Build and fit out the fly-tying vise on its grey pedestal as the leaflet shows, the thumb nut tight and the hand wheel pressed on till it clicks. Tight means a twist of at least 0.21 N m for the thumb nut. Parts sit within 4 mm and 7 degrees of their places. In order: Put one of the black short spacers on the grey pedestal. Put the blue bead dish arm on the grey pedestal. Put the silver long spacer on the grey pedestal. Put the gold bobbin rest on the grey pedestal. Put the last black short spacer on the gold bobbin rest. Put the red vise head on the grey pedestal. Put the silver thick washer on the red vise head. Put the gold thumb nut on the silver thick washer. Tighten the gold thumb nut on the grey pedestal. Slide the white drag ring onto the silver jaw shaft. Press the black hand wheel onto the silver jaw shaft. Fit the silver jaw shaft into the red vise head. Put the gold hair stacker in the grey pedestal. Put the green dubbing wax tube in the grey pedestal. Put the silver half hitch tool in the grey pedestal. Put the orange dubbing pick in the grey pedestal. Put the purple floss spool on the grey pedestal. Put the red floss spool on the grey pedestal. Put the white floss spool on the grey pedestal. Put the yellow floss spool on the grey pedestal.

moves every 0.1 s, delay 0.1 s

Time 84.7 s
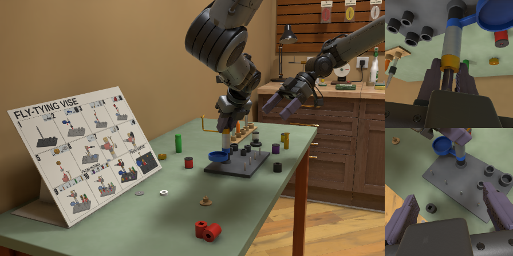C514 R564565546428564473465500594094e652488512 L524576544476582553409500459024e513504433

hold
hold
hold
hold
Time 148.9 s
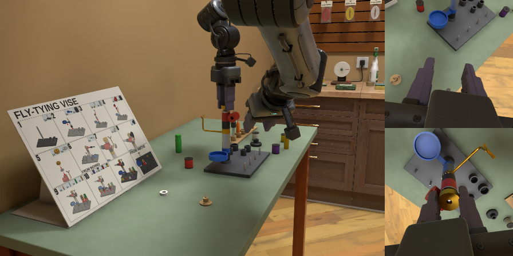C514 R527559542501600501456500590029e559471604 L540559481483564575598501522041e524487363

R500500500500536500500
R500500500500529500500
R500500500500515500500
hold
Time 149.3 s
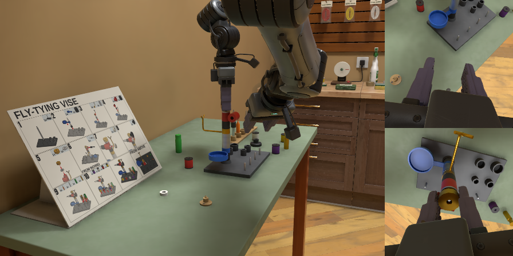C514 R527559542501600500505500600029e560473604 L540559481483564575598501522041e524487363

hold
R500500500500500500516
hold
hold
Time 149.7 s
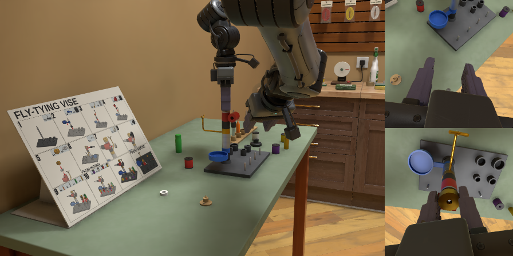C514 R527559542501600500510500600029e560473604 L540559481483564575598501522041e524487363

hold
hold
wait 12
R500500500500494500500
R500500500500482500500
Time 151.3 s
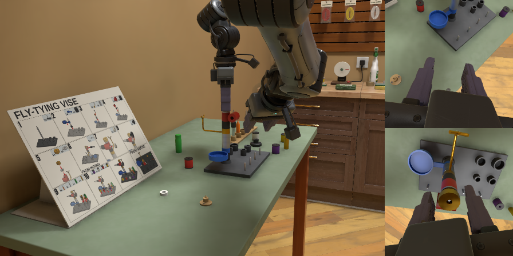C514 R527559542501600500510500600045e560473604 L540559481483564575598501522041e524487363

R500500500500473500500
R500500500500470500500
R500500500500470500500
R500500500500470500500
